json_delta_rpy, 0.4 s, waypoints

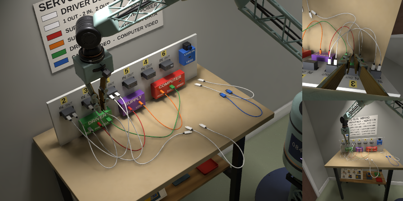R 815 -469 178, 0 -7 -100, 100 0 0, 12. Base. Camera 1314 684 1198, -41 -65 -64, -81 59 -8

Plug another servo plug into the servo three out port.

{"arm": {"position": {"x": -0.3, "y": -12.6, "z": 0.7}, "grip": 0.00}, "base": {"forward": 0.0, "left": -0.2, "turn_left": 0.0}}
